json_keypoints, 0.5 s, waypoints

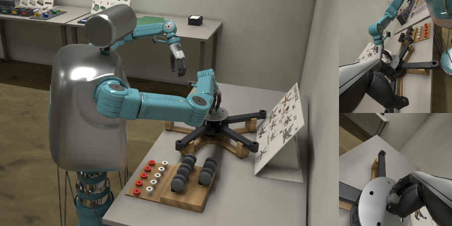R 576 102 142, 0 0 -100, 77 63 0, 22, tips 15 28 124, 24 64 125, 6 65 125. L 474 350 244, 0 0 -100, -26 97 0, 55, tips 15 -12 125, 24 -82 126, 6 -82 126. Base. Camera -55 -1386 941, 24 86 -46, 96 -26 2
{"right": {"points": [576.1, 101.7, 262.4, 559.6, 89.0, 142.4, 591.7, 115.2, 142.4], "thumb": [15.1, 28.0, 124.1], "index": [24.4, 64.3, 125.1], "middle": [6.0, 64.7, 125.4]}, "left": {"points": [473.2, 350.3, 363.6, 464.0, 386.6, 243.6, 483.5, 314.3, 243.6], "thumb": [15.4, -11.8, 124.7], "index": [23.8, -81.6, 125.7], "middle": [6.1, -81.7, 125.7]}, "base": [0.0, 0.0, 0.000]}

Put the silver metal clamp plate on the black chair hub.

{"right": {"points": [576.3, 102.7, 262.3, 565.8, 94.7, 142.3, 586.4, 111.5, 142.3], "thumb": [17.4, 52.0, 115.7], "index": [22.1, 51.5, 121.1], "middle": [5.5, 51.5, 119.7]}, "left": {"points": [473.1, 350.6, 363.6, 463.9, 386.7, 243.6, 483.4, 314.4, 243.7], "thumb": [15.3, -11.9, 124.8], "index": [23.8, -81.0, 125.7], "middle": [6.1, -81.0, 125.7]}, "base": [0.0, 0.1, 0.000]}
